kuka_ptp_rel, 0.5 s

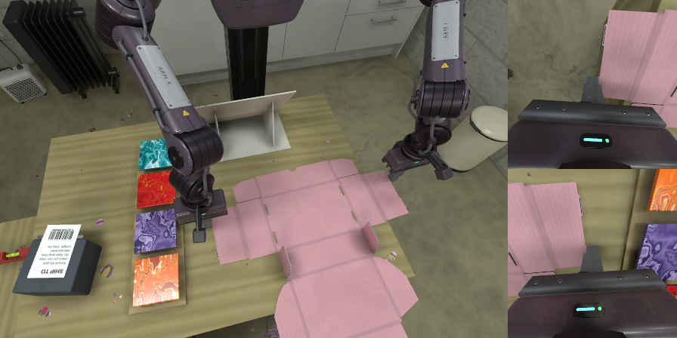R joints 95 23 -123 51 -65 20 -59, 650 -264 13, 7 -1 -100, 2 -100 2, 0. L joints 97 27 -123 59 -63 17 -52, 629 272 7, 6 1 -100, 4 -100 -1, 0. Torso joints 689. Base. Camera 889 -203 668, -49 12 -86, 22 97 1

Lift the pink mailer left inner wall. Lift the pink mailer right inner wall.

R: PTP_REL {A1 3.05, A2 0.41, A3 0.86, A4 2.11, A5 -2.78, A6 0.29, A7 0.47}
R: GRIP(0.4)
L: PTP_REL {A1 3.08, A2 0.18, A3 0.94, A4 1.72, A5 -3.01, A6 0.61, A7 0.41}
L: GRIP(5.0)
